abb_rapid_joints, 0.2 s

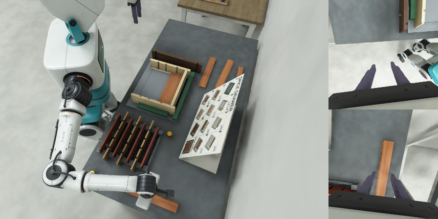R joints 109 104 -108 92 -95 91 18, 288 -628 42, 0 0 -100, -49 -87 0, 56. L joints 99 84 -75 116 102 -111 10, 341 402 186, 0 0 -100, -42 -91 0, 56. Torso joints 355. Base. Camera 326 -767 1021, 8 50 -86, 99 -15 0
T_ROB_R: MoveAbsJ [109.4,103.9,-107.7,91.5,-94.7,91.5,17.8], vmax, fine, tool0;
T_ROB_R: g_MoveTo 55.6;
T_ROB_L: MoveAbsJ [98.8,83.5,-74.6,116.5,102.4,-111.1,10.4], vmax, fine, tool0;
T_ROB_L: g_MoveTo 55.9;
Set_torso [355.1];
Set_base [0.0,0.0,0.0];

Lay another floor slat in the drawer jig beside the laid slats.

T_ROB_R: MoveAbsJ [114.6,104.6,-113.5,91.5,-96.2,90.7,17.6], vmax, fine, tool0;
T_ROB_L: MoveAbsJ [98.4,83.8,-74.9,116.7,102.1,-110.5,10.3], vmax, fine, tool0;
Set_torso [358.6];
Set_base [-0.1,-0.1,0.0];
